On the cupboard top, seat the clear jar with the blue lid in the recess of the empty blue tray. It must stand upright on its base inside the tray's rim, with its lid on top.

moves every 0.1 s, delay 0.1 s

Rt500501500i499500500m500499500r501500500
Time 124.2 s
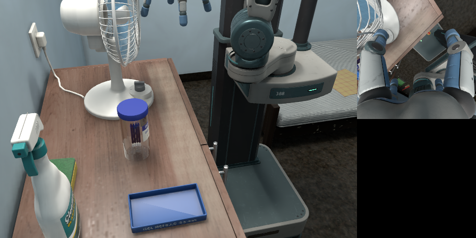C537 R501576483500600500598500519161t500407658i593500658m500593658r407500658e561520458

R505500495500498501500t500512500i488500500m500488500r512500500
R513500487501495502500
R518500473502492503500t500511499i489500499m500489499r511500499
R519501458503488503500t500511499i490500499m500490499r510500499
R515502449503486503500t500512500i489500500m500489500r511500500
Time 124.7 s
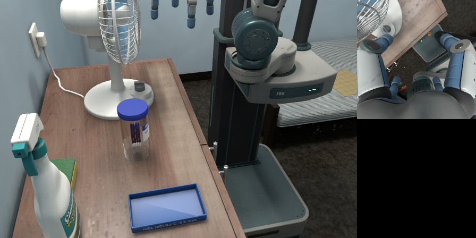C537 R506576475497600502596503528140t500421657i580500658m500580658r420500658e569521457

R510503446503486502500t500512500i488500500m500488500r512500500
R505503445502486501500t500506500i488500500m500488500r511500500
R502503444502486501500t500505500i495500500m500495500r505500500
R498504445501486500500t500503500i496500500m500496500r504500500
R495505446501487500500t500507500i492500500m500492500r508500500
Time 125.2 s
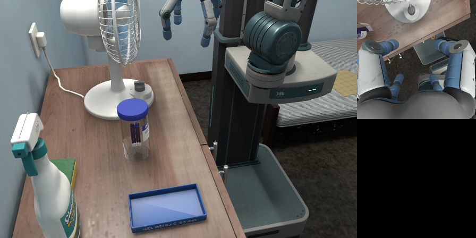C537 R510578446492600506586503552112t500435657i566500658m500566658r434500658e578521459

R490506447500487499500t500501500i499500500m500499500r501500500
R486506447500487499500i500500499m500500499r501500500
R481507450499487498500t500498500i502500500m500502500r498500500
R475509452498487498500
R469510456498487497500
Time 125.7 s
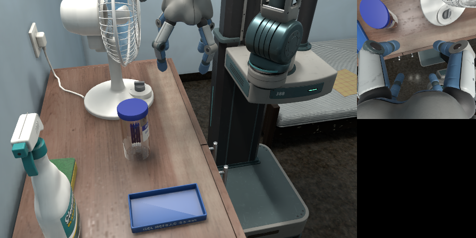C537 R503583418494600507571499570108t500437657i563500657m500563657r437500658e566519453

R464511460497488497500
R458513466497488497500
R453514473496488497500
R456513481496490498500
R464511489496492498500
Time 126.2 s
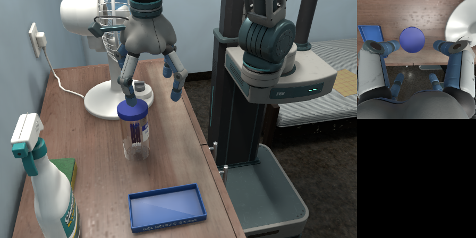C537 R484590399499600504553498584108t500436657i564500657m500564658r436500658e545523440

R477506496
R488502500498498500500
hold
hold
hold
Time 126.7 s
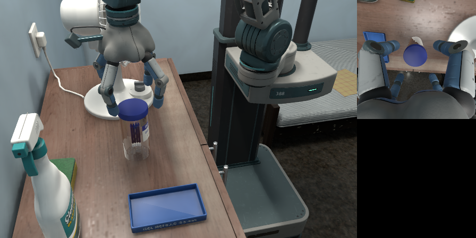C537 R476593397500600501548499588108t500436657i564500657m500564658r436500658e535526438

hold
R500501500t500501500i499500500m500499500r501500500
R500507498t500505500i495500500m500495500r505500500
R499514496
R500521497t500505500i495500500m500495500r505500500
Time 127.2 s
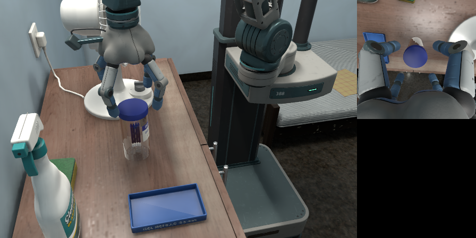C537 R476595396500600500548500588103t500439657i561500658m500561658r439500658e535526438

R500525499t500505500i495500500m500495500r505500500
R500526500t500505500i495500500m500495500r505500500
R500525499t500505500i495500500m500495500r505500500
R500520499t500505500i495500500m500495500r505500500
R500514500t500505500i495500500m500495500r505500500
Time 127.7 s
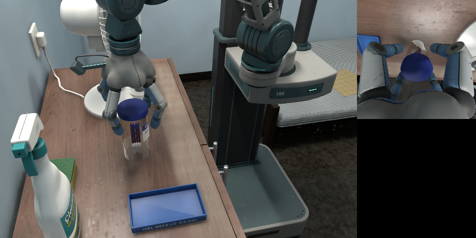C537 R476608396500600501548499588089t500447657i554500658m500554658r446500658e534527436

R500507501t500505500i495500500m500495500r505500500
Rt500505500i495500500m500495500r505500500
Rt500505500i495500500m500495500r505500500
Rt500505500i495500500m500495500r505500500
Rt500505500i495500500m500495500r505500500
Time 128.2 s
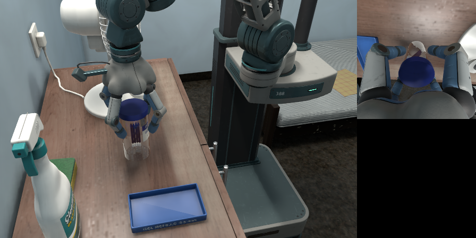C537 R476610396500600500548500588074t500455657i547500658m500547658r453500658e533528435

Rt500505500i495500500m500495500r506500500
Rt500505500i495500500m500495500r506500500
Rt500505500i495500500m500495500r506500500
Rt500505500i495500500m500495500r506500500
Rt500501500i499500500m500499500r501500500
Rt500505498i492500497m500491497r508500497
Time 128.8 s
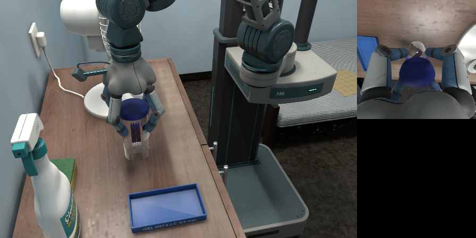C537 R476610396500600500548500588061t500461658i541500658m500542658r460500658e533528435

Rt500510497i485500495m500484495r515500495
Rt500513495i480500493m500479493r520500493
R501494497i481500494
R503483494500498500500t500512496
R507475484500495500500
R513473472500494500500
R517478461500493500500
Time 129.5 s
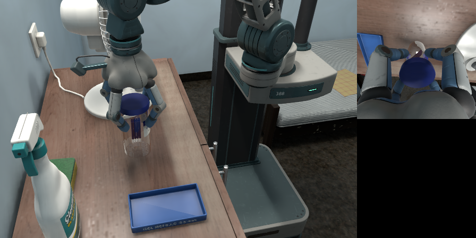C537 R477604393500600500545500589058t500463657i539500657m500540657r462500657e534528435

R519485456500493500500
R520493455500493500500
R521498454500493500500
R521502453500493500500
R520507454499493500500
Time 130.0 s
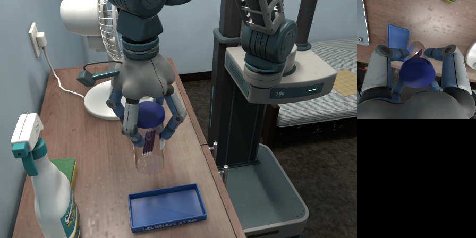C537 R487597370500600501534499594058t500463657i539500657m500540657r462500657e536533423

R516511462499494500500
R511513474499495500500
R506511486
R502506495500499500500
hold
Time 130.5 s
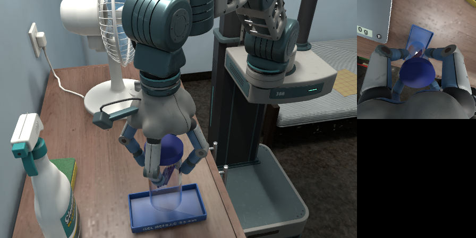C537 R495603353500600500525500597058t500463657i539500657m500540657r462500657e536541412

hold
hold
hold
hold
R500502500
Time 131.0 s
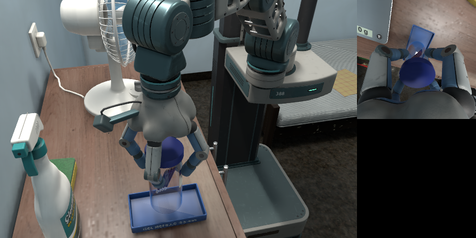C537 R494603353500600500524500597058t500463657i539500657m500540657r462500657e536541412

R500504500
R500505500
R500505500
R500506500
R500506500
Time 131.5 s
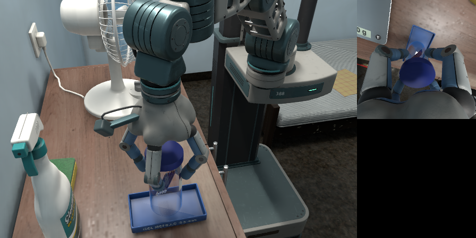C537 R494605353500600500524500597058t500463657i539500657m500540657r462500657e536541412

R500506500
R500505500
R500505501
R500506500
R500504500
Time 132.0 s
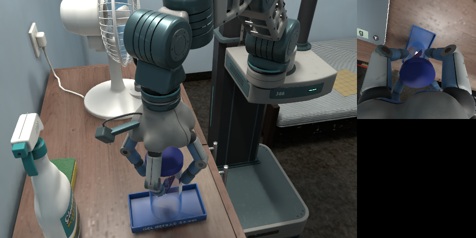C537 R494608353500600500524500597058t500463657i539500657m500540657r462500657e536541412

R501502500
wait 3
Rt500506498i491500497m500490497r510500497
R500499500t500501500i499500500m500501500r499500500
R500498500t500498500i502500500m500502500r498500500
R500498500t500496500i504500500m500504500r496500500
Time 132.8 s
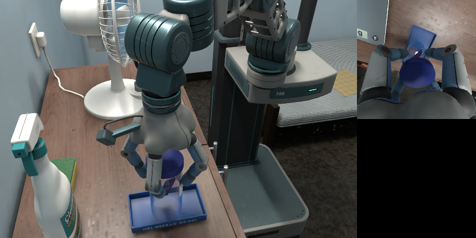C537 R494609353500600500524500597060t500462657i540500657m500541658r461500657e536541412

R500497500t500489500i510500500m500510500r490500500
R500496500t500477500i522500500m500521500r478500500
R500493500t500478500i522500500m500520500r478500500
R500490500i515500500
R500484500t500494500
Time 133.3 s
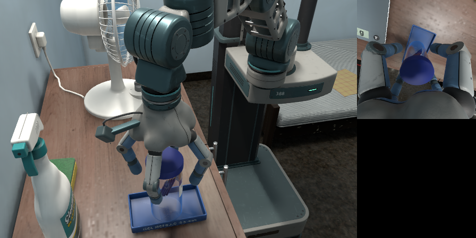C537 R494607353500600500524500597100t500440657i559500658m500559658r442500658e536541412

R500478501
R501472502e496498504
R503470505e498495506
R507472513e508488510
R513475520e517482515
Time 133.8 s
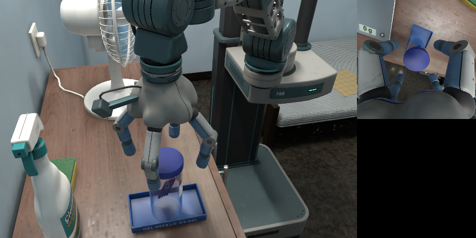C537 R495595354500600500524500597112t500435657i565500658m500565658r435500658e535540413

R518479526e522476523
R519484530e526476524
R516489527e526482520
R515493521e524490512
R508497512e514496505
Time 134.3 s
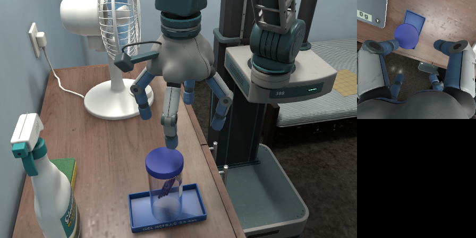C537 R503585367500600500524501597112t500435657i565500658m500565658r435500658e547528424

hold
hold
hold
hold
hold
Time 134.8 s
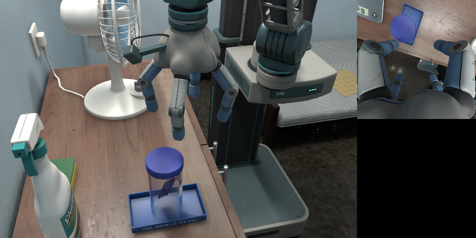C537 R505584370500600500524500597112t500435657i565500658m500565658r435500658e551527425

hold
hold
hold
hold
hold
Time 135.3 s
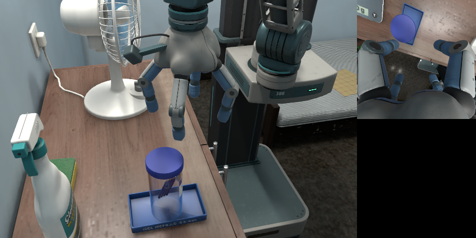C537 R505584370500600500524500597112t500435657i565500658m500565658r435500658e551527425

hold
hold
hold
hold
hold
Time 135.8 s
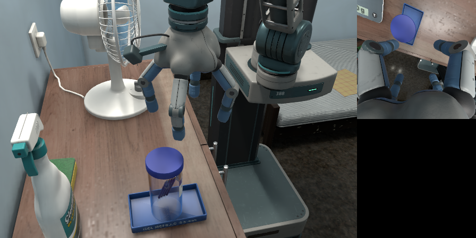C537 R505584370500600500524500597112t500435657i565500658m500565658r435500658e551527425

done
